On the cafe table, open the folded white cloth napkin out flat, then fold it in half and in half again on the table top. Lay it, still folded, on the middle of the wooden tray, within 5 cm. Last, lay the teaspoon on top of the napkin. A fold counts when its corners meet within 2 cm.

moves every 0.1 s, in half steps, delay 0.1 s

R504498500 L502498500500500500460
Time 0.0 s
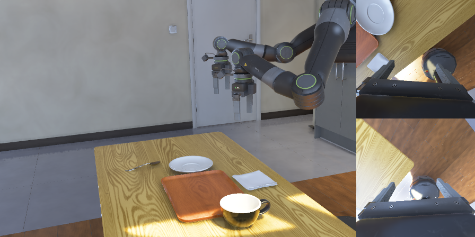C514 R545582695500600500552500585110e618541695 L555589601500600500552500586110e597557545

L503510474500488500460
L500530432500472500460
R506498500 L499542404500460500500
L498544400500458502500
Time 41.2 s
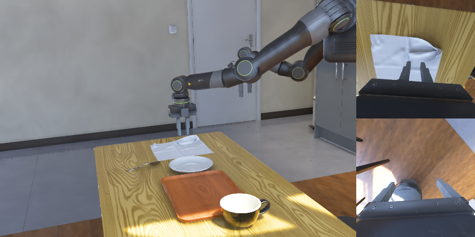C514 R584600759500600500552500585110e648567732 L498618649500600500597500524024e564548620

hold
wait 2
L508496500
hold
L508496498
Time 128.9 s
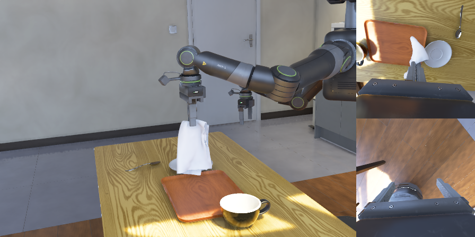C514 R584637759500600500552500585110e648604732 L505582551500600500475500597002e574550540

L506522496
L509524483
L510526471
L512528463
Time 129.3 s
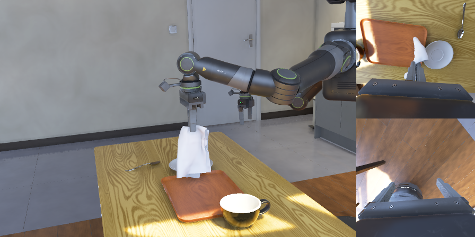C514 R584637759500600500552500585110e648604732 L505588550500600500475500597002e576551538

L515528451500500500500
L519530443
L521532439
L520536437
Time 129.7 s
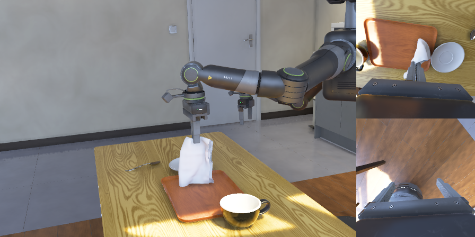C514 R584637759500600500552500585110e648604732 L508595538500600500475500597002e582549532

L518540437
L518544437
L519550441
L519552445
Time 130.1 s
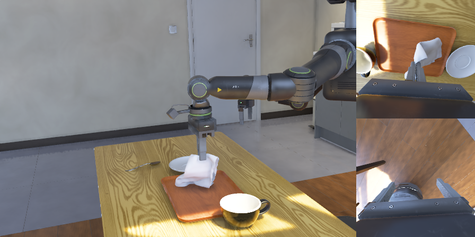C514 R584637759500600500552500585110e648604732 L511604525500600500475500597002e585550530

L517554447
L517554449
L515552453
L514550457
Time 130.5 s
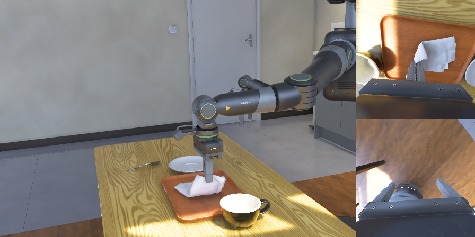C514 R584637759500600500552500585110e648604732 L515618512500600500475500597002e585557531

L512538467
L511526477
L507512488
hold
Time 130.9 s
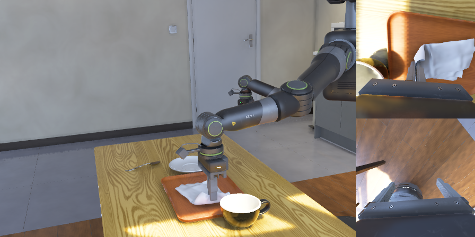C514 R584637759500600500552500585110e648604732 L516626505500600500475500597002e583561534

hold
hold
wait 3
L504494502
hold
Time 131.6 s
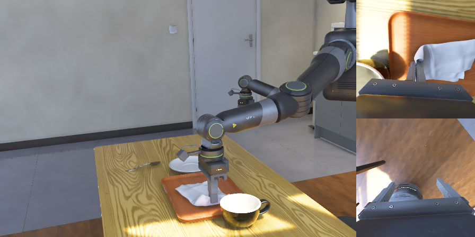C514 R584637759500600500552500585110e648604732 L516626505500600500475500597002e583560534

hold
hold
L504498500500500500524
hold
hold
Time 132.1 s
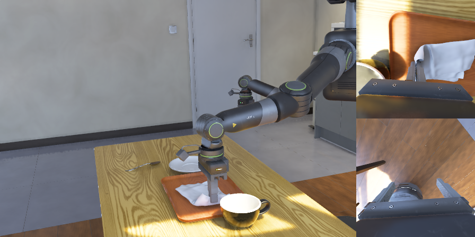C514 R584637759500600500552500585110e648604732 L516626504500600500475500597002e583560534

hold
hold
hold
L504482502
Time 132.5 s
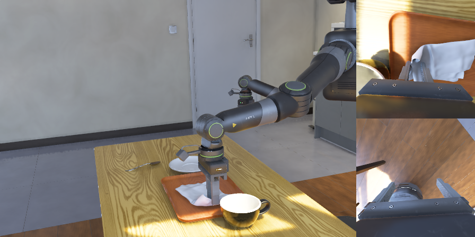C514 R584637759500600500552500585110e648604732 L516626504500600500475500597026e583560534

L504456502
L505434510
L505426526
L503436548
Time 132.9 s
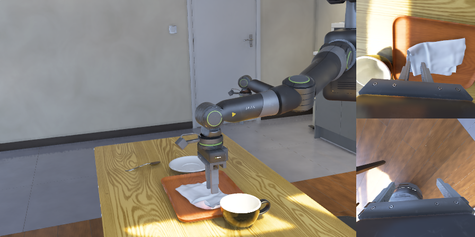C514 R584637759500600500552500585110e648604732 L516614507500600499475501597026e586553530

L498458572
R502500500 L493482589
L492502599
L489516595
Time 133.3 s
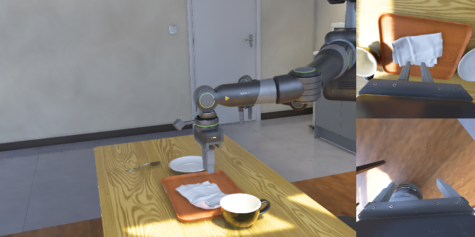C514 R584637759500600500552500585110e648604732 L514609522500600499475501597026e588549528

L491526583
L491524561
L496516536
L501508518
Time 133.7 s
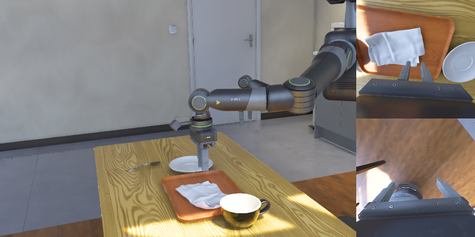C514 R584637759500600500552500585110e648604732 L512614538500600499475501597026e585557531

L502502506
hold
hold
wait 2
L504498500
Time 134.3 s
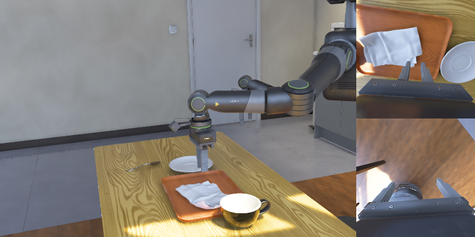C514 R584637759500600500552500585110e648605732 L511615540500600500475500597026e585559532

L504500500
hold
L504498500
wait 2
L496502502500466500500
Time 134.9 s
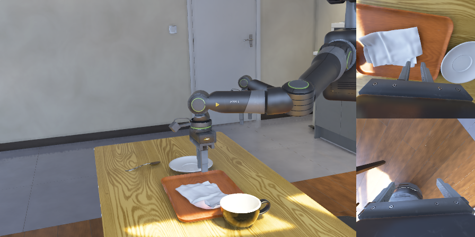C514 R584637759500600500552500585110e648604732 L511616540500600500475500597026e585560532

L490508503500432500500
L486510503500420500500
L486508503500418502500
L488508503500420502500
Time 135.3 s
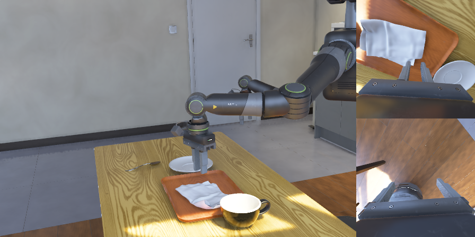C514 R584637759500600500552500585110e648604732 L509618540501600500438500578026e582563535

L488508503498420500500
L488510505500420500500
L486510505500420502500
L488510503498420500500
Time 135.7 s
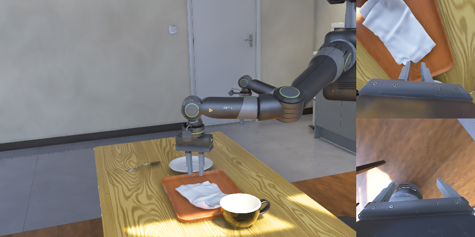C514 R584637759500600500552500585110e648605732 L505621541500600500402500520026e578566541

L490508503500426500500
L494502502500454502500
L500498500
hold
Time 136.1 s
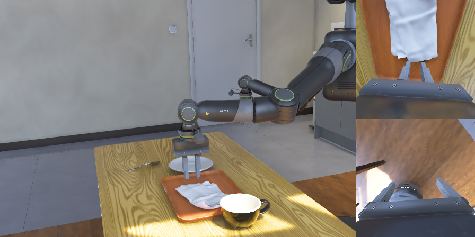C514 R584637759500600500552500585110e648605732 L502622541500600500403500476026e576567543

L504496500500500500500
hold
L504500502
L506516504
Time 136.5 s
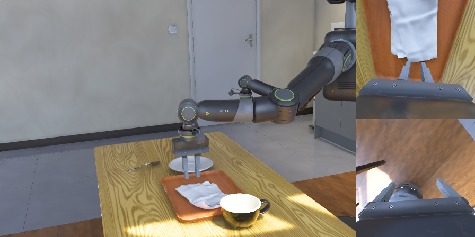C514 R584637759500600500552500585110e648605732 L502622541500600500403500476026e576567543

L506530504
L504530504
L504524502
L504510500
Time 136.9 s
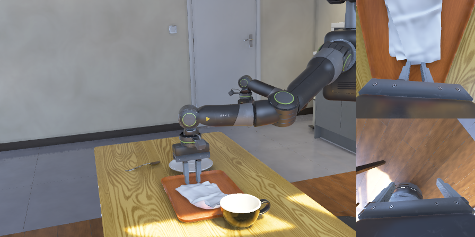C514 R584637759500600500552500585110e648605732 L503628542500600500403500476026e576570545

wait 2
L504500502500500500490
L504500502500500500490
L504500500500500500490
hold
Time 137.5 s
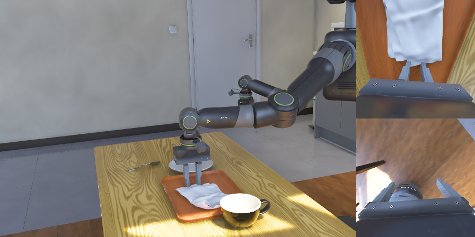C514 R584637759500600500552500585110e648605732 L503629541500600500403500476026e576571545

hold
L502500502500500500492
L502500502500500500492
L504500502500500500495
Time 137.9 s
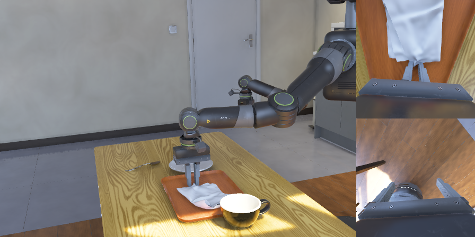C514 R584637759500600500552500585110e648605732 L503629541500600500403500476008e576571545

hold
hold
hold
hold
L502498502
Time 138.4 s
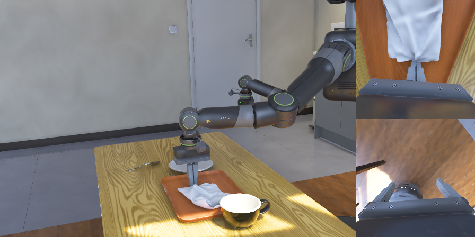C514 R584637759500600500552500585110e648605732 L503629541501600500403500476002e576571545

L506490502500504500500
L510480499500508500500
L520474499500512502500
L530474500500516500500
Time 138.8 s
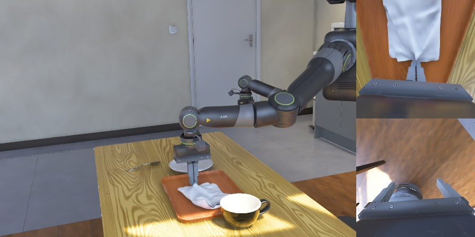C514 R584637759500600500552500585110e648605732 L504627541500600500402500480002e579569542

L536482502500518500500
L532492502500516500500
L520496501502510500500
L508498502
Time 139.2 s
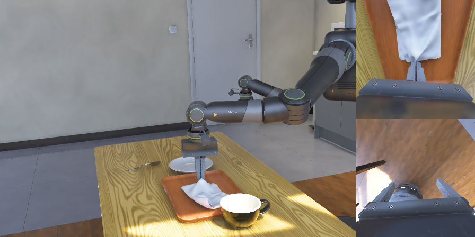C514 R584637759500600500552500585110e648605732 L510624542500600499400500492002e583567536

hold
hold
L504498498486492497500
L506500496471486492500
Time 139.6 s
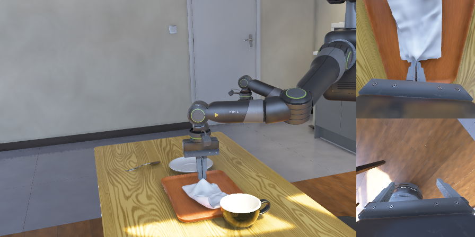C514 R584637759500600500552500585110e648604732 L511624541501600499400501492002e583567536

L508502496467482492500
L508500494470482494500
L508500494470482494500
L508502496468484494500
